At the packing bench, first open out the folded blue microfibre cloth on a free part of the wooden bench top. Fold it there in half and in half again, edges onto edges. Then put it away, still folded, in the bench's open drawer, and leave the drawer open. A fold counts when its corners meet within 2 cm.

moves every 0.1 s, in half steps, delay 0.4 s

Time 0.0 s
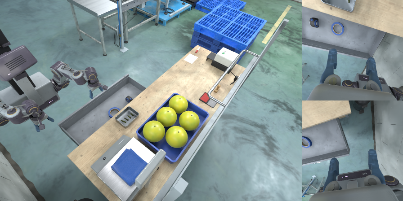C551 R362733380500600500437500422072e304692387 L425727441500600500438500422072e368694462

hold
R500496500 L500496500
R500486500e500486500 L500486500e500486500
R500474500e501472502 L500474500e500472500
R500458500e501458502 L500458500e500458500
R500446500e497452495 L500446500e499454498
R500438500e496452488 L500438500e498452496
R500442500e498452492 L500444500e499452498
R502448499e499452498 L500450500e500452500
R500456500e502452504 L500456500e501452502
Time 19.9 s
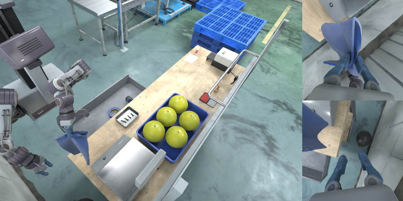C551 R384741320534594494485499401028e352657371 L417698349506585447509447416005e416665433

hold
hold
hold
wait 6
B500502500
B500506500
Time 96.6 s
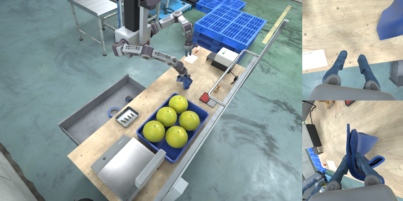C551 R598757528555581522449553432006e508694521 L607745587518594471415500448027e578688655

hold
hold
hold
hold
hold
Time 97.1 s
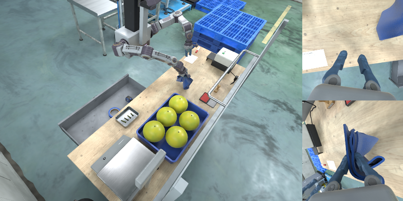C551 R598757528555581522449553432006e508694521 L607745587518594471415500448027e578688655

hold
hold
hold
hold
hold
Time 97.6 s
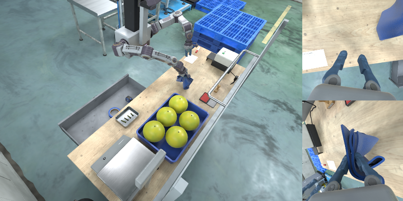C551 R598757528555581522449553432006e508694521 L607745587518594471415500448027e578688655

hold
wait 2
R475480508503500501500
R453460518504500500500e460444467
R436444524506500499500
R432440526507500501500
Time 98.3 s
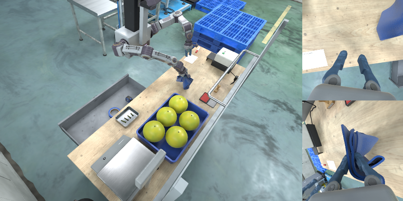C551 R598757528555581522449553432006e508694521 L607745587518594471415500448027e578688655

R431440527507502501500
R430440525505502502500
R431442527505502502500
R436444524506500503500
R457462518505500502500
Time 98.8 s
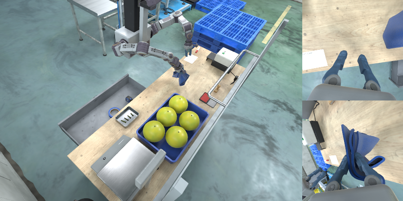C551 R586748532556580524449555434006e500683515 L607745587518594471415500448027e578689655

R479482507
hold
hold
hold
hold
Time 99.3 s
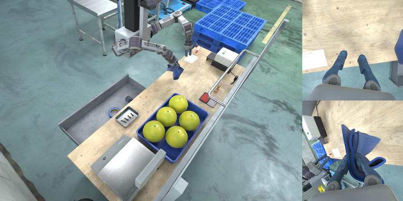C551 R573736537555579526448557436006e487671511 L607745587518594471415500448027e578689655

hold
hold
hold
hold
hold
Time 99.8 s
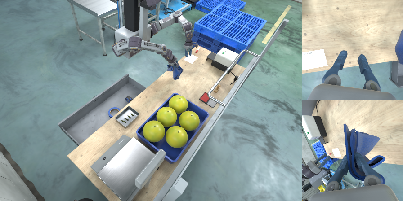C551 R573736537555579526448557437006e486670511 L607745587518594471415500448027e578688655

hold
hold
hold
hold
hold
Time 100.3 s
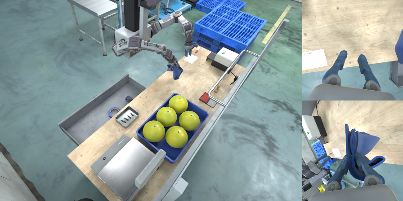C551 R573736537555579526448557437006e486670511 L607745587518594471415500448027e578688655

hold
hold
hold
hold
hold
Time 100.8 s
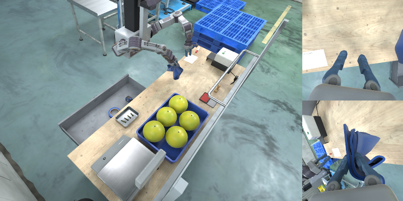C551 R573736537555579526448557437006e486670511 L607745587518594471415500448027e578688655

hold
hold
hold
hold
hold
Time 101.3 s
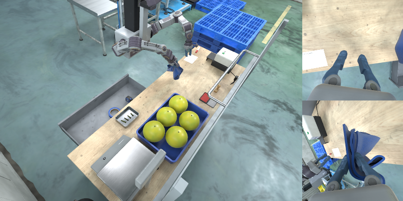C551 R573736537555579526448557437006e486670511 L607745587518594471415500448027e578688655

hold
hold
hold
hold
hold
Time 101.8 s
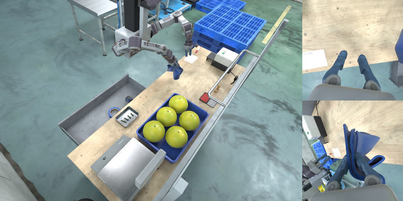C551 R573736537555579526448557437006e486670511 L607745587518594471415500448027e578688655

hold
B498496500
B496491500
R497500499 B494485500
B492480500
B490474500
B487469500
B485464500
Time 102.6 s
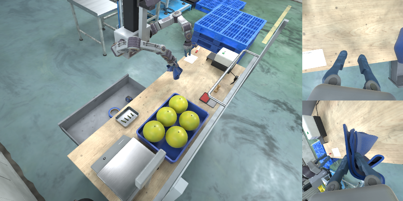C551 R570736536555579526448557437006e484670510 L605745586518594471415500448027e576688654

B483459500
B482455500
B480451499
B479448499
B477444500
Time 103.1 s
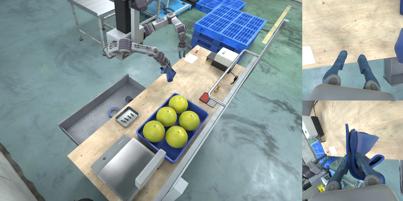C551 R557736529555579526448557437006e470670502 L592745579518594471415500448027e562688646

B476441500
B475439500
B474437500
B473435500
B473434499
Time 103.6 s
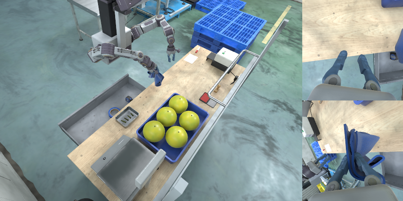C551 R528736512555579526448557437006e444670487 L562745562518594471415500448027e536689632

B473434499
B473433500
B473433500
B473434500
B474436500
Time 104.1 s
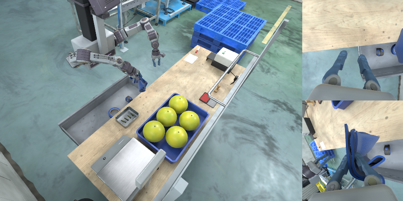C551 R494736493555579526448557437006e410670469 L528745543518594471414500448027e502688613

B475438500
B475440499
B476442499
B478445500
B479449500
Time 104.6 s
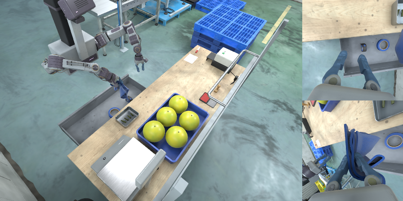C551 R459736474555579526448557437006e376670449 L494745524518594471414500448027e468688594

B481453500
B482457500
B484461500
B486466500
B488471500
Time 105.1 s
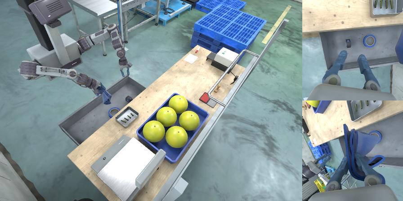C551 R430736458555579526448557437006e346670433 L465745508518594471414500448027e438688577

B490476500
B493481500
B495487500
B497493500
hold
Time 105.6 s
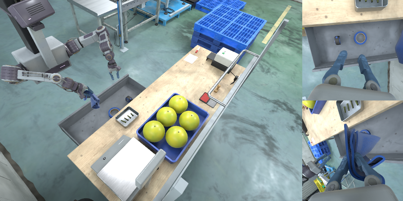C551 R413736448555579526448557437006e327670422 L448745499518594471414500448027e419688567

hold
hold
hold
hold
hold
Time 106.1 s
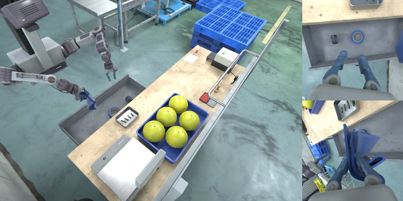C551 R407736445555579526448557437006e321670419 L442745495518594471414500448027e413688563

hold
hold
hold
hold
hold
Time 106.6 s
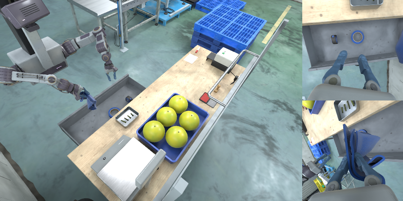C551 R408736445555579526448557437006e321670419 L442745495518594471414500448027e413688563

R520548517503498501500
R538598534
R546628541504496500500
R539630536504498500500
R531624525504498500500
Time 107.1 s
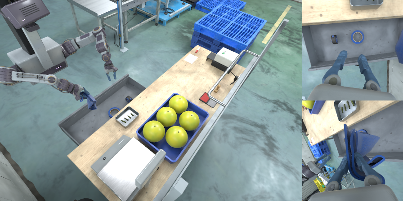C551 R408736445555579526448557437006e321670419 L442745495518594471414500448027e413688563

R523618518503498501500
R517610511503498501500
R512604505502498499500
R507598501502498499500
R502592499
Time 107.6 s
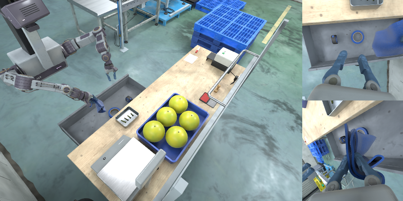C551 R417764453553579530448558437006e336686422 L442745495518594471414500448027e413688563

R493582490
R483574480
R468566460
R457562448
R451562440
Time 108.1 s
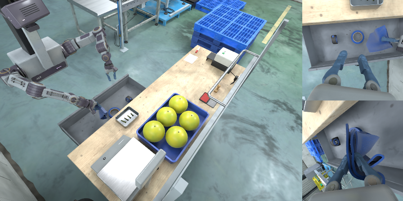C551 R419787454552579532449559437006e342704425 L442745495518594471414500448027e413688563

R450564438
R450572438
R450580438
R452582442
R456576446
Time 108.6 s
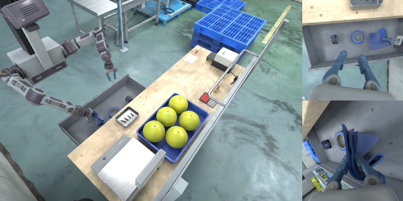C551 R410802444552579532449559437006e340714420 L442745495518594471414500448027e413689563

R463562454
R469548462
R475534470
R481524476
R488514486
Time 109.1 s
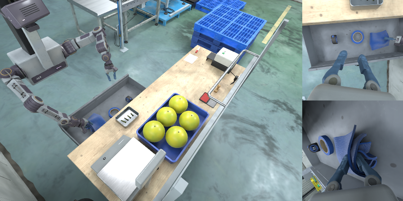C551 R400819431552579532449559437006e334726414 L442745495518594471414500448027e413689563

R495506494
hold
hold
R497502499498500501505
R496500497498500501515
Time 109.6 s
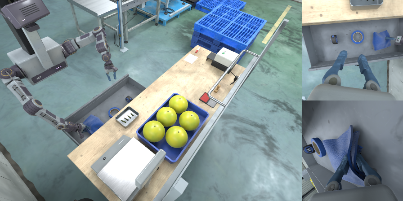C551 R395825425552579532450559437006e330733413 L442745495518594471414500448027e413688563

R495498496
R496494497500500500518
R495492496
R493490490
R484488479
R475486470
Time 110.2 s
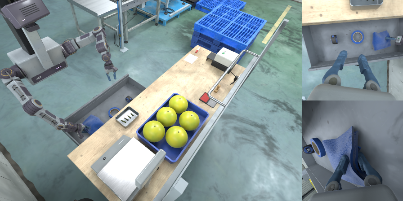C551 R395825424552579532449559437021e330732413 L442745495518594471414500448027e413689563

R471480461
R472472463501500502500
R481460476499500503500
R488448490497500504500
R494430501493498508500
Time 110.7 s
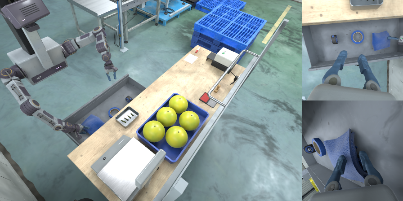C551 R392823421552579532449559437032e328729410 L442745495518594471414500448027e413689563

R495412503490498512500e500402491 Le500500500
R494392505486498516500
R490376507482498518500
R487358509478498523500
R486356507478498523500
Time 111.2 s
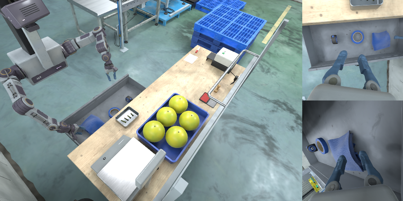C551 R388813416551581530448556436032e325717405 L442745495518594471414500448027e413689563

R491398505484498517500
R495452503
R498488501
R500498500499500503500
hold
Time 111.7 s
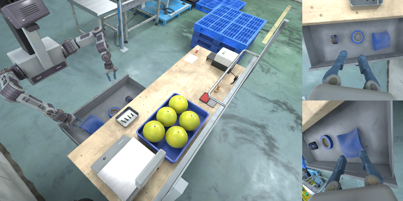C551 R385784417539590518442539428032e324687409 L442745495518594471414500448027e413689563

hold
R470518482516490496500
R439534464529480491500
R417546449539474489500
R411548447541472488500
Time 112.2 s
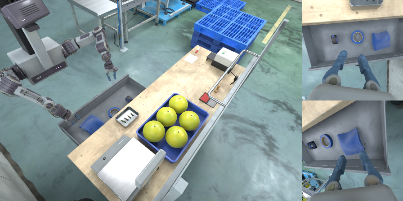C551 R384778418535593515441534427032e323682412 L442745495518594471414500448027e413689563

R414550448543472487500
R412550449541472488500
R411548447541472488500
R415546450539474489500
R439532464528482492500
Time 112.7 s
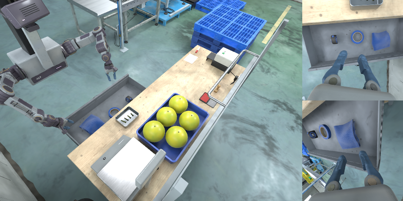C551 R372785410536585539454552429032e313691400 L442745495518594471414500448027e413689563

hold
hold
hold
hold
R536500522485512501500
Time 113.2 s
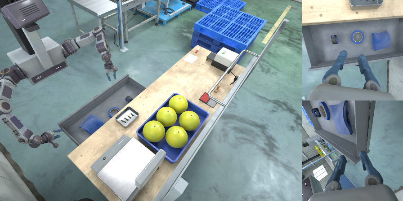C551 R353795399532565569473576441032e302713393 L442745495518594471414500448027e413689563

R572500543472524503503
R593500557465528502500
R590500555466526504504
R581500552474520502500
R578504550482514500500
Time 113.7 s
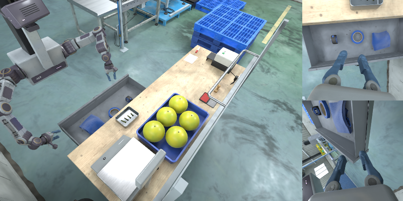C551 R354795400532566568473575440032e303713393 L442745495518594471414500448027e413689563

R575528549489508501500
R570558547496504500500
R559586544
R546600537
R529592525
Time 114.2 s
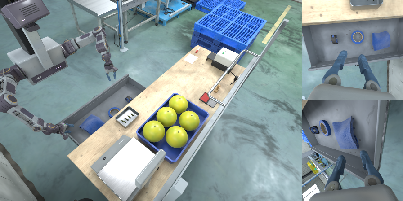C551 R374796412541579545460560431036e315703398 L442745495518594471414500448027e413688563

R515574515
R506552508
R505536506
R509520513
R513506520
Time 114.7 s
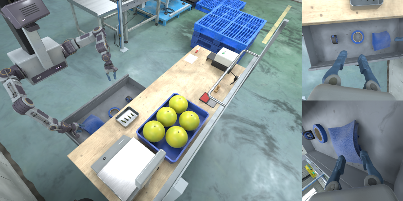C551 R387814421541580544459559431036e326721406 L442745495518594471414500448027e413688563

R514490518
R508478511
R505480504
hold
hold
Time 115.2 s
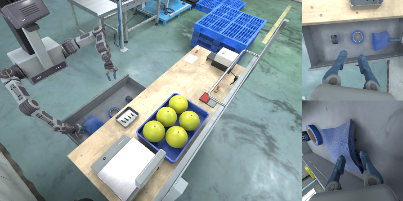C551 R389821424542580543459559431036e328729409 L442745495518594471414500448027e413688563

hold
hold
R499512498
R499524498
R504522507
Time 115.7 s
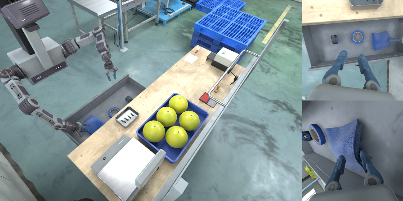C551 R390818425542580543459559431036e329726409 L442745495518594471414500448027e413689563

R508512516
R510496515
R507488510
R505480506
R505480506
hold
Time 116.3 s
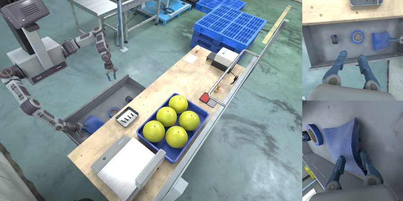C551 R391821426542580543459559431036e329729411 L442745495518594471414500448027e413688563

R501494502
hold
hold
hold
hold
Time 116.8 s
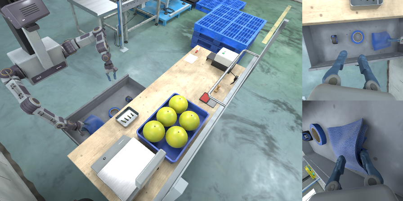C551 R392818428542580543459559431036e330726411 L442745495518594471414500448027e413689563

R500502500496500502491
R500504500495500503482
R501504502493500504500
R501504502493500504474
R500504500493500504500
R499504498494500505476
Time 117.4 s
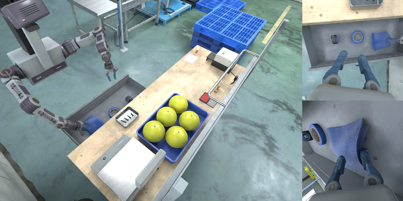C551 R392818428541581542458558430036e330725411 L442745495518594471414500448027e413689563

R500504500494500505500
R500504500493500504500
R500504500495500503500
hold
hold
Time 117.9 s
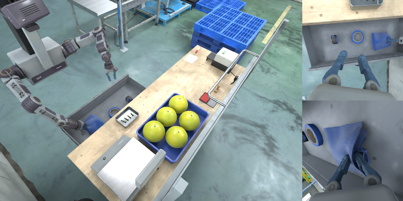C551 R392819428539584538456553427006e332724412 L442745495518594471414500448027e413689563

hold
hold
hold
R514464513490504503500
R527428526483506507500e522424511
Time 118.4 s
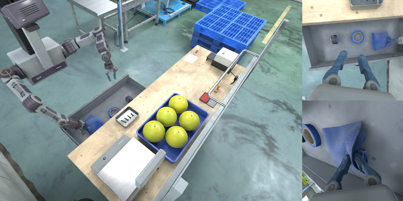C551 R392820428537586536456550426004e333724413 L442745495518594471414500448027e413688563

R536408535480508508500e527406522
R538408539480506508500
R537416541481506507500
R539422540481506507500
R539428540483508507500
R540432542485508506500
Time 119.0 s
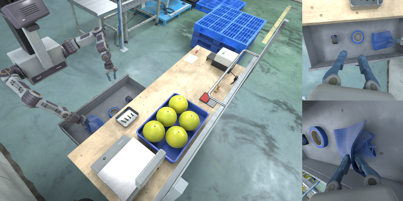C551 R397808433536590526451542423004e336713415 L443745495518594471414500448027e413688563

R540440542485508506500
R537448541488506506500
R525466530
R512484514496502502500
hold
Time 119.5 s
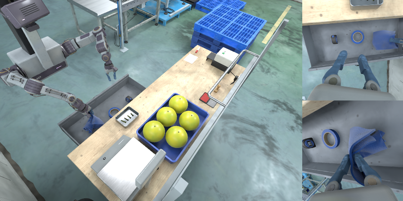C551 R405791442532594512445529421004e342699426 L442745495518594471414500448027e413688563

hold
hold
hold
hold
hold
